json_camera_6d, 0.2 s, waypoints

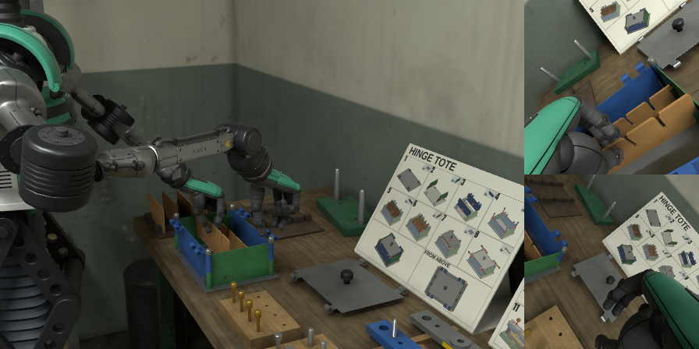R 16 98 1210, 0 95 31, 65 -24 72, 31, tips 15 24 124, 24 70 125, 6 70 125, -10 40 66, -22 39 60. L -119 123 1488, 7 94 33, -91 20 -37, 0, tips 15 -40 124, 24 -52 125, 6 -53 125, -10 -43 56, -22 -42 51. Base. Camera 664, 0 -95 -31
{"right": {"position": [0.016, 0.098, 1.210], "rotation": [-0.759, -0.199, 0.620, 0.651, -0.235, 0.722], "gripper": 0.031, "thumb": [0.015, 0.024, 0.124], "index": [0.024, 0.070, 0.125], "middle": [0.006, 0.070, 0.125], "ring": [-0.010, 0.040, 0.066], "little": [-0.022, 0.039, 0.060]}, "left": {"position": [-0.119, 0.123, 1.488], "rotation": [0.410, 0.269, -0.871, -0.909, 0.197, -0.367], "gripper": 0.000, "thumb": [0.015, -0.040, 0.124], "index": [0.024, -0.052, 0.125], "middle": [0.006, -0.053, 0.125], "ring": [-0.010, -0.043, 0.056], "little": [-0.022, -0.042, 0.051]}, "base": [0.000, 0.000, 0.000]}

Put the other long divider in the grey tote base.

{"right": {"position": [0.016, 0.098, 1.210], "rotation": [-0.763, -0.195, 0.617, 0.647, -0.237, 0.725], "gripper": 0.031, "thumb": [0.015, 0.024, 0.124], "index": [0.024, 0.070, 0.125], "middle": [0.006, 0.070, 0.125], "ring": [-0.010, 0.040, 0.066], "little": [-0.022, 0.039, 0.060]}, "left": {"position": [-0.119, 0.152, 1.498], "rotation": [0.405, 0.271, -0.874, -0.911, 0.197, -0.361], "gripper": 0.000, "thumb": [0.015, -0.044, 0.123], "index": [0.023, -0.050, 0.124], "middle": [0.006, -0.051, 0.124], "ring": [-0.010, -0.044, 0.055], "little": [-0.021, -0.041, 0.052]}, "base": [0.000, 0.000, -0.001]}
